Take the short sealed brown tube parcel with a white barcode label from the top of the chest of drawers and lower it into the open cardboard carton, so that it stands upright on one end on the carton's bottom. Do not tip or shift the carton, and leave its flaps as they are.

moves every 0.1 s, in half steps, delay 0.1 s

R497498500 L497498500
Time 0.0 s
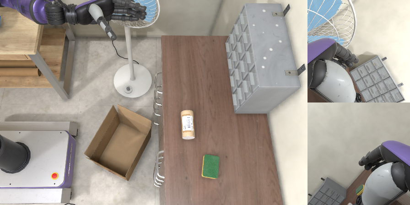C569 R443720231554505584584501445168t526482716i537682718m507683719r478684713l451681680e284801179 L479737441579497439439492421168t526518716i537318718m507317719r478316713l451319680e299774514

Li499500500m500503500
Li496500500m500534497r500518502l500504502
Li493500499m501577474r501572489l503539511
Li492500499m503593433r503602448l510593492
Li494499499m503565426r504584408l513604443
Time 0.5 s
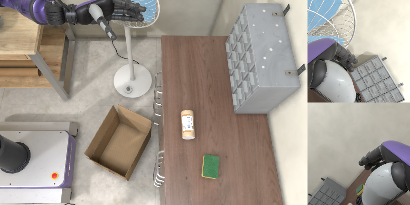C569 R443720231554505584584502445168t526482716i537682718m507683719r478684713l451681680e284801179 L479737441579497439439492421154t526519716i533318718m507360713r478347714l452332686e299774514

Lm503525449r503536421l509564421
Li499500500m501506481r501506460l502516440
Lm501501490l500499478
Lm500500493r501500497l502500496
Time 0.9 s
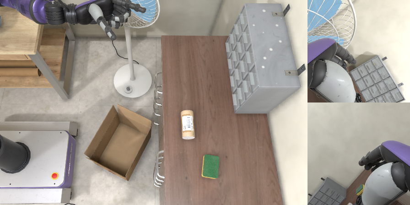C569 R443720231554505584584502445168t526482716i537682718m507683719r478684713l451681680e284801179 L479737441579497439439492421122t526519716i527317717m511424637r482430619l463434614e299774515

Ll501500497
Ll501499497
hold
Ll500499498
